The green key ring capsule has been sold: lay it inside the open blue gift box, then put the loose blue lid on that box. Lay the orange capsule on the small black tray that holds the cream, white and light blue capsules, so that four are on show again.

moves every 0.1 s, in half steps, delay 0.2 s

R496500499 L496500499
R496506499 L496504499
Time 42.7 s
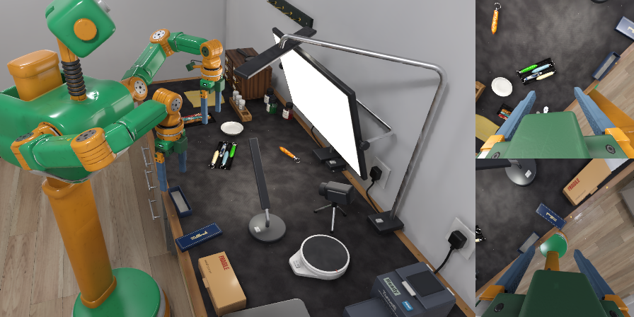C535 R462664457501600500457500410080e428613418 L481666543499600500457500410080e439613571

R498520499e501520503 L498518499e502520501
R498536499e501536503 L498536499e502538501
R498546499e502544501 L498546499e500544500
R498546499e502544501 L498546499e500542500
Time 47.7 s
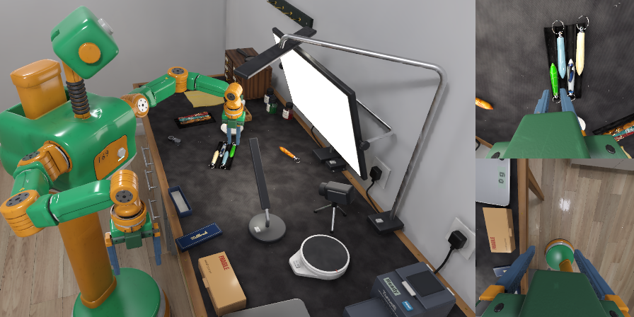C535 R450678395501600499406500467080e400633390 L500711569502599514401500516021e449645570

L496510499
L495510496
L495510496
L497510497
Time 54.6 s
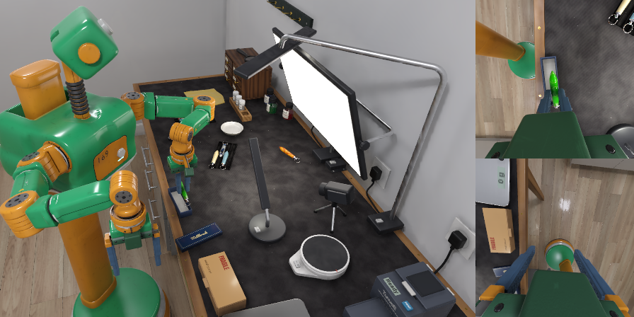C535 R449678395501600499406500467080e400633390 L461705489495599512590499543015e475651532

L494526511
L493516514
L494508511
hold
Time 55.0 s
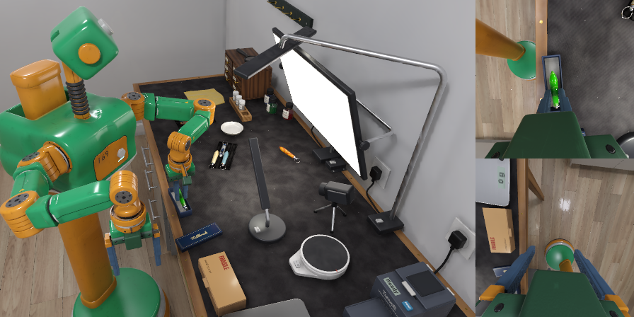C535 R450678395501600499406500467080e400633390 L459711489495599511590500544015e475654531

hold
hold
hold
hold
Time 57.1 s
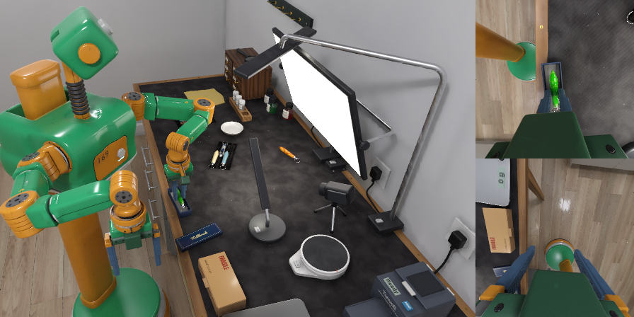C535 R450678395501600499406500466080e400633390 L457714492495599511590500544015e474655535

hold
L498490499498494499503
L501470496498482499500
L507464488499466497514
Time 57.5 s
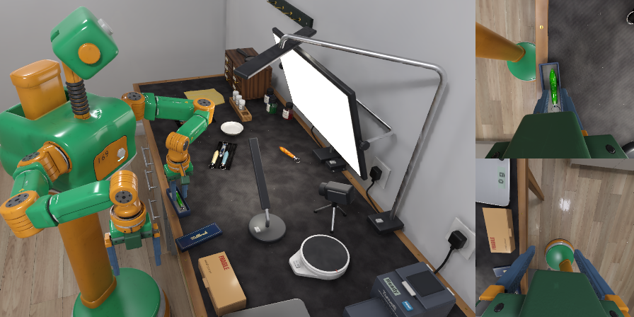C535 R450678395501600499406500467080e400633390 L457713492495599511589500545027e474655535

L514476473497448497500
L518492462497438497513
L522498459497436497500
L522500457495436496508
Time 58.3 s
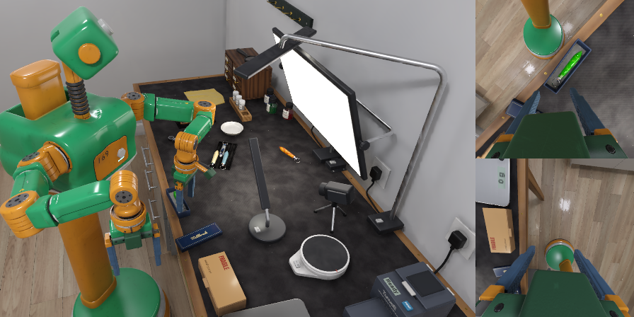C535 R450678395501600499406500466080e400633390 L465708478494600503530499595062e475653527

L523500455498436495500
L527504450498436493503
L533510440498436493500
L532512437498444495500
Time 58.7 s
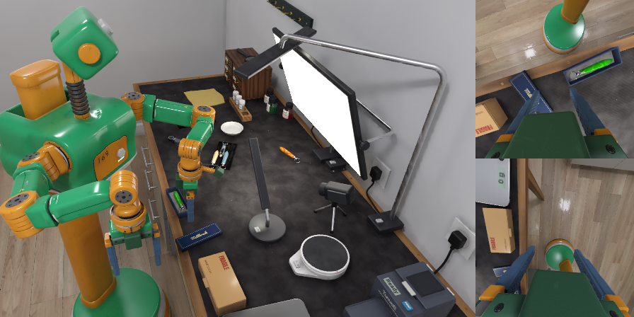C535 R450678395501600499406500466080e400633390 L470708468497600501482499598062e475653520

L528512446500458496500
L519510465500474496500
L510506484
L503502497497498497500
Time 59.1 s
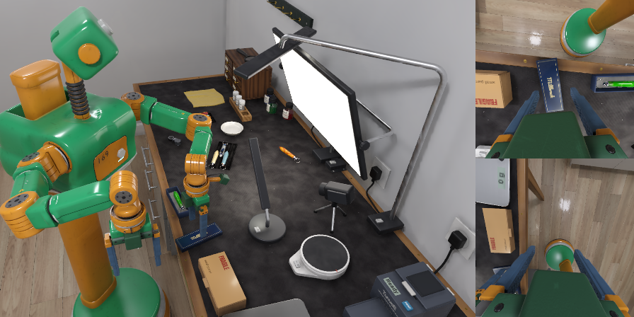C535 R450678395501600499406500466080e400633390 L476710456499600502447498585065e473654507

hold
hold
hold
L497514501
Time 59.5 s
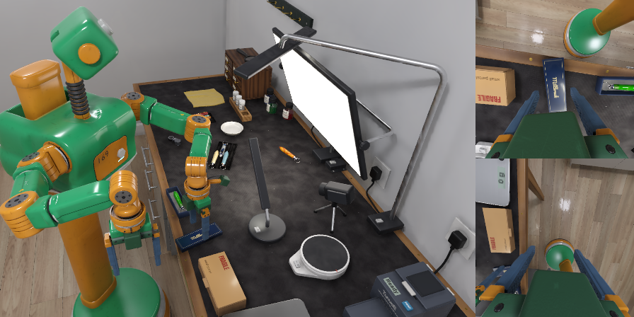C535 R449678395501600499406500466080e400633390 L477711454500600500445500583065e472654505

L497528503
L498532506
L499530504
L499524502e498506499
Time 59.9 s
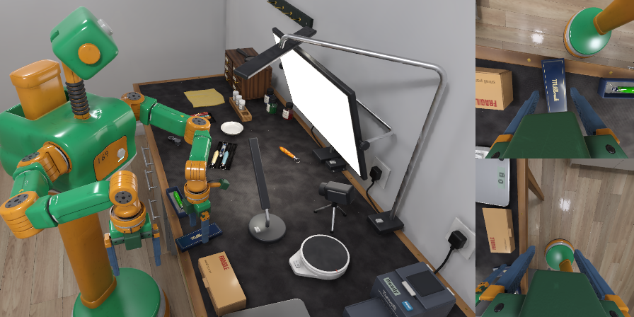C535 R449678395501600499406500467080e400633390 L477715454500600501445500584065e472655505

L499518502
L499510504
hold
hold
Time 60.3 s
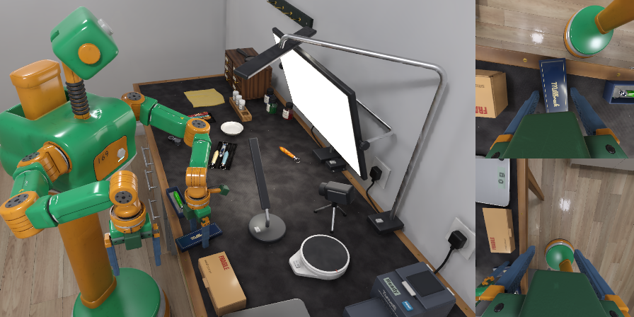C535 R449678395501600499406500466080e400633390 L477720454500600500445500584065e472657505

L497498501500498500496
hold
L499500502498500499496
hold
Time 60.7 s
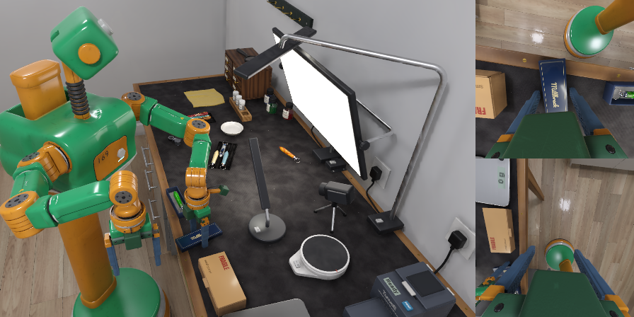C535 R449678395501600499406500467080e400633390 L477720454500600500444500583061e472658505

L499500504500500500496
hold
L499498502500500500496
hold
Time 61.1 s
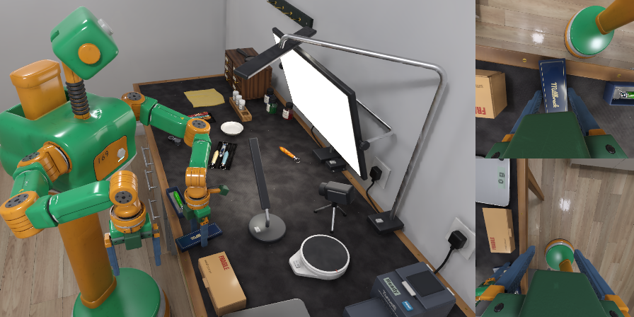C535 R449678395501600499406500467080e400633390 L477720454500600500444500583053e472658506

L499500502500500500496
hold
L497500503500500500496
hold
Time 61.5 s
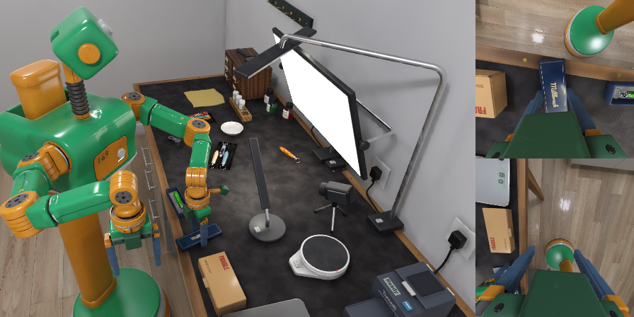C535 R449678395501600499406500466080e400633390 L477720454500600500444500583047e472658505

L499500502
hold
hold
hold
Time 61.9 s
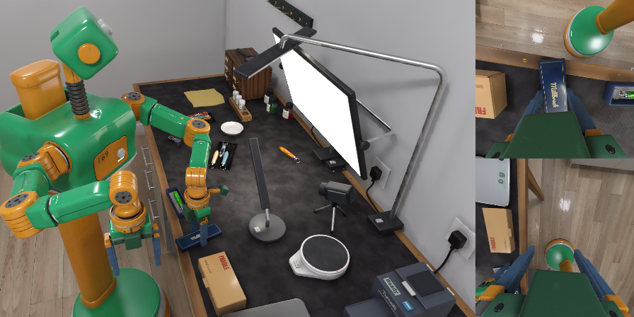C535 R449678395501600499406500466080e400633390 L477720454500600500444500583047e472658505

hold
hold
L500500504
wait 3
L495478509500494500500
L492458516500484500500
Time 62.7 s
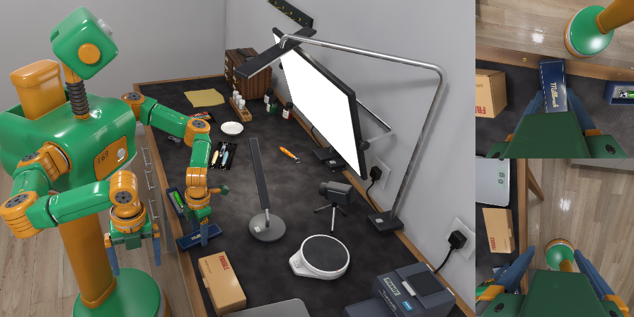C535 R449678395501600499406500466080e400633390 L477720455500600500444500583047e472658505

L489450524499472502500
L490452528499460502500
L486466531499450502500
L485482535501444503500
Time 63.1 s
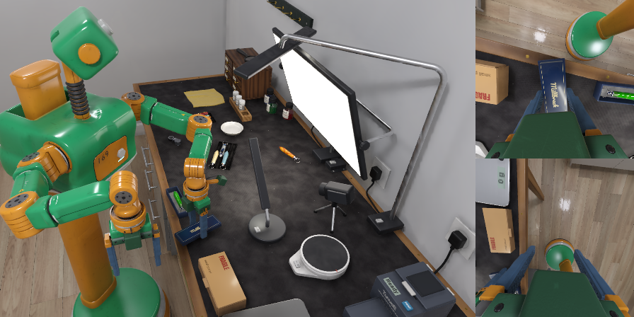C535 R450678395501600499406500466080e400633390 L476714456501600500438501578047e473655509

L485492535502442501500
L486496533502442501500
L488496534501440503500e503498527
L487496536501440503500e502498529
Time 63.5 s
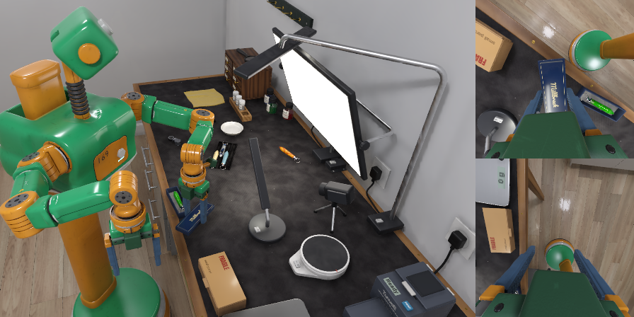C535 R450678395501600499406500467080e400633390 L473707464501600499410501544047e475654515

L485496535501442503500e501500526
L485498535499442502500
L482500544500442500500
L479502552502444501500
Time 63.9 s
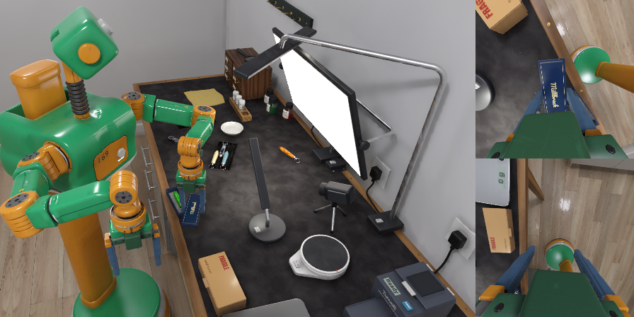C535 R450678395501600499406500466080e400633390 L471707471500600500400500501047e475654522

L480504548501456503500
L483504541501470503500
L488502526502484501500
L494502511502494501500
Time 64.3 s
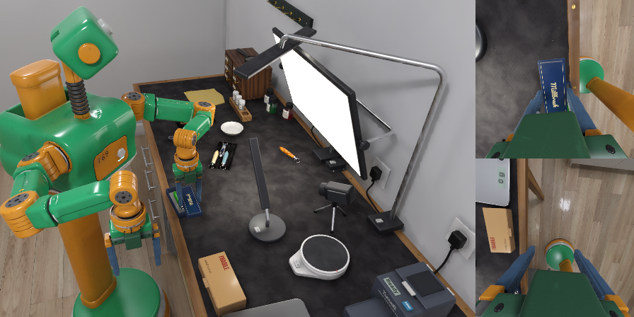C535 R449678395501600499406500466080e400633390 L467707480501600499407500463047e474655531

hold
hold
hold
hold
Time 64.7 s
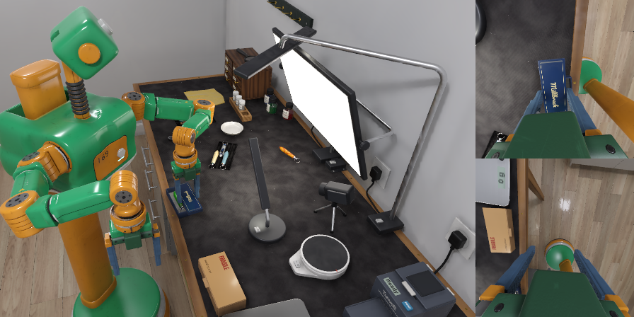C535 R450678395501600499406500467080e400633390 L466707484500600500410500456047e474655533

hold
L486500516492498510500
L471500532482498519500
L460502545478500526500
L459506547480500527500
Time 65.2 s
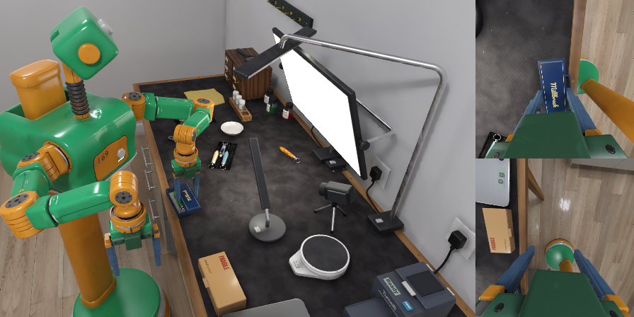C535 R450678395501600499406500467080e400633390 L464707486495600495411494456047e473656536

L472514530487500519500
L488522510495500509500
L497516501
hold
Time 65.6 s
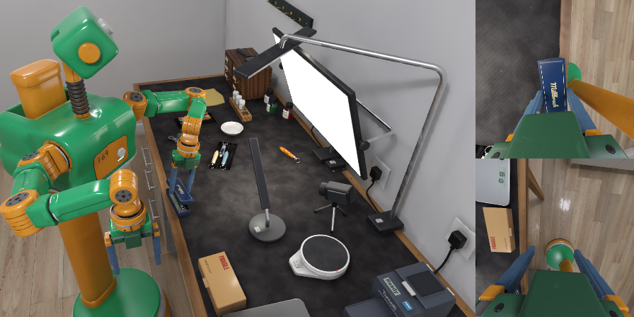C535 R449678395501600499406500467080e400633390 L457709493480596482413474458047e465656554

hold
hold
L497500501
hold
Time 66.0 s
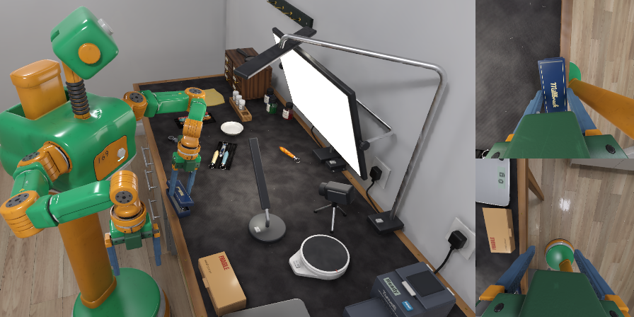C535 R450678395501600499406500467080e400633390 L457711493480596482413474458047e464656554

L496500499
hold
hold
hold
L500502500
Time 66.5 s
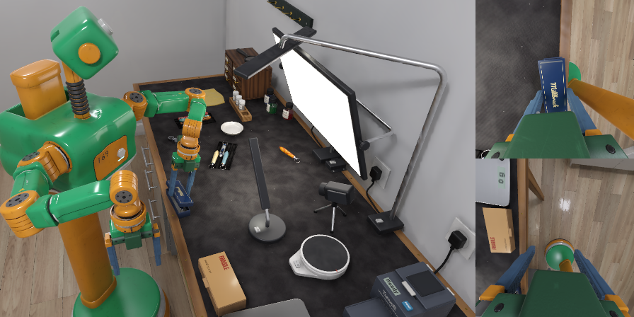C535 R450678395501600499406500466080e400633390 L457711493480596482413474458047e465656554

L500508500
L500510500500502500500
L499510502
L499510502
L499510502
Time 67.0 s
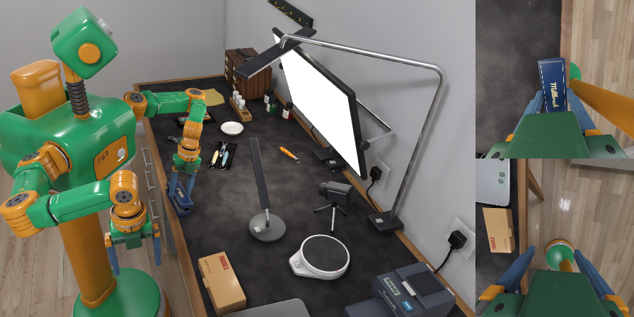C535 R450678395501600499406500467080e400633390 L457712493479596483413474458047e465657554

L498510499
L498510499
L498498499
hold
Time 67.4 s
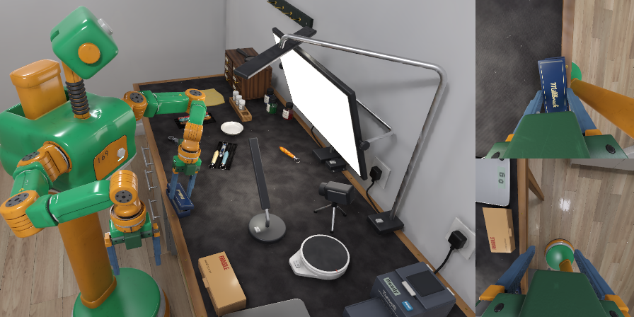C535 R449678395501600499406500466080e400633390 L457714493479596483413474458047e464658554

hold
hold
hold
L499500502
L500498500
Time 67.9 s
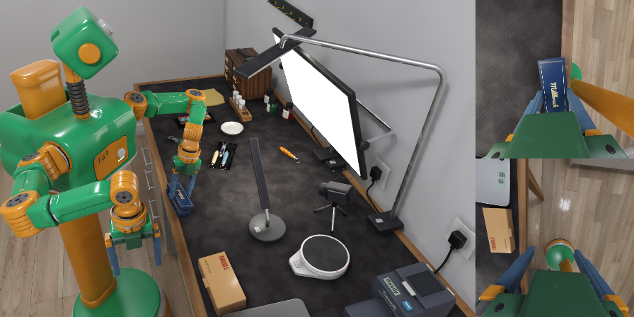C535 R450678395501600499406500466080e400633390 L457714493479596483413474458047e464658554

L501494496
L503494492
L502496488
L499500487504500500500
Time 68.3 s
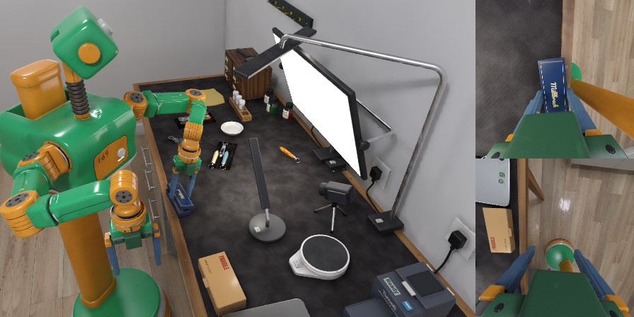C535 R450678395501600499406500467080e400633390 L457713493480596483413474458047e465657554

L495506492510500502500
L491508495513500500500
L489506494508498496500
L489504496507498488500
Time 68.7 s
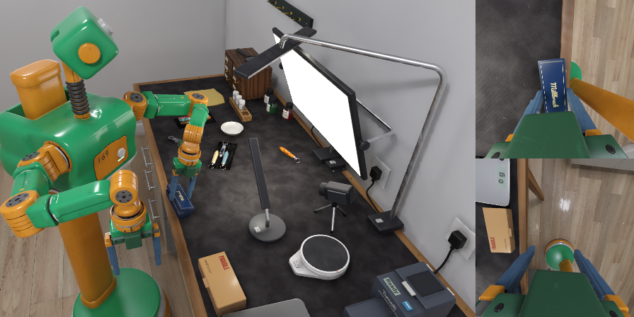C535 R450678395501600499406500466080e400633390 L457714490479597487413475457047e467659549

L492504499509500480500
L496504499513500477500
L498506499512500479500
L497506501508500484500
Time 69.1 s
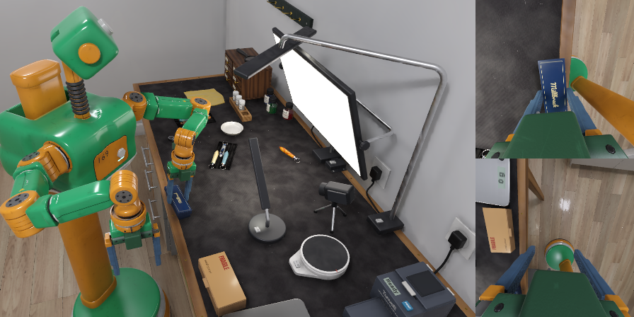C535 R450678395501600499406500467080e400633390 L456715489488599494412486455047e470660543

L497508501
L499506502
hold
hold
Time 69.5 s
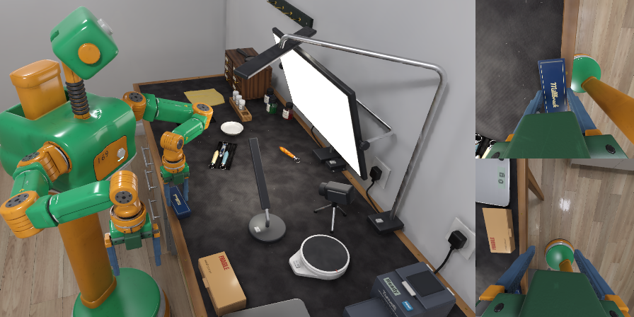C535 R450678395501600499406500466080e400633390 L456716489500600500411500455047e472662537

hold
L499502502500500500514
hold
hold
hold
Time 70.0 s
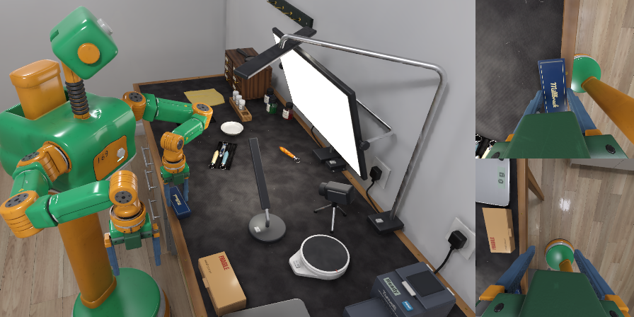C535 R449678395501600499406500467080e400633390 L456716489500600500411500455055e472662537

L500488504501500496500
L505466508502498490500
L528462523502498484485e504466512
L557478547505498481500e492466544
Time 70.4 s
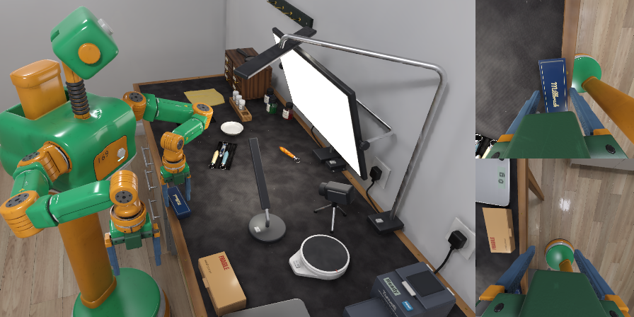C535 R450678395501600499406500466080e400633390 L456715490501600501411501455061e472661537

L578492565506496479487
L584494572506496477500
L584494573507498475488
L586494572507498475500
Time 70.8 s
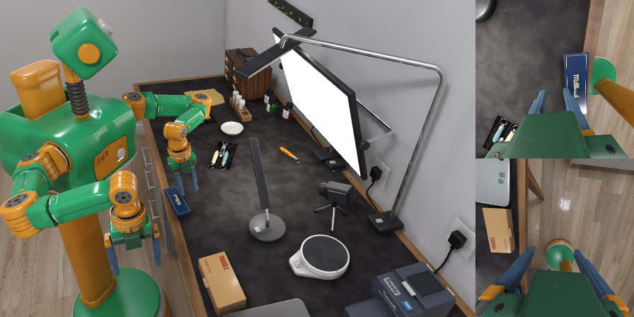C535 R449678395501600499406501467080e400633390 L467710498514599503413514453033e470655546

L586494572507496475489
L584492572507496475500
L584492572507498475497
L586492572509498476500
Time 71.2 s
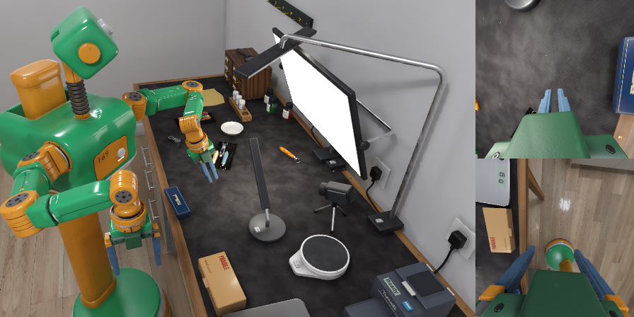C535 R450678395501600499406501467080e400633390 L486709513530595507417530452010e461651560

L586494572509498476500
L584494572509498476500
L584494572510500474500
L584492572510500474500
